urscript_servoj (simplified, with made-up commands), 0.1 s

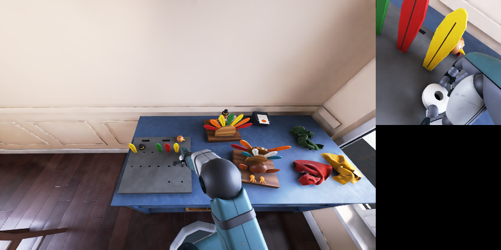R joints -87 59 95 -13 20, 62 623 30, -20 7 -98, 31 95 0, 23, tips 17 20 107, 17 73 108, 6 44 67. Torso joints 667. Base. Head 70 50. Camera -34 246 855, 22 60 -77, 94 -34 0
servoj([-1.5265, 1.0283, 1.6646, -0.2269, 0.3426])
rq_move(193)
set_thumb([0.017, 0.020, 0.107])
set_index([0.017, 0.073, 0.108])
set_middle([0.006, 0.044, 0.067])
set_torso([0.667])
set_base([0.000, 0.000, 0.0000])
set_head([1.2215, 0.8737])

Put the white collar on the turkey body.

servoj([-1.5229, 1.0018, 1.6828, -0.2185, 0.3401])
rq_move(232)
set_thumb([0.017, 0.026, 0.105])
set_index([0.018, 0.066, 0.106])
set_middle([0.006, 0.044, 0.065])
set_base([0.000, 0.000, 0.0003])
